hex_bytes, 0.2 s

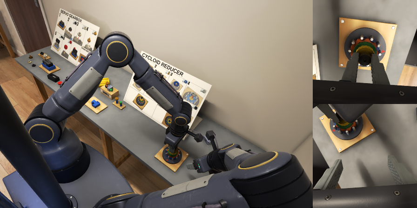R 222 706 408, -20 88 43, 91 1 42, 79. L 133 740 494, 0 100 1, -60 1 -80, 21. Base. Camera 809, 5 70 72, 100 -8 0

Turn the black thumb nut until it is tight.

800800800800800800494800800800802805BC2DAF800800800
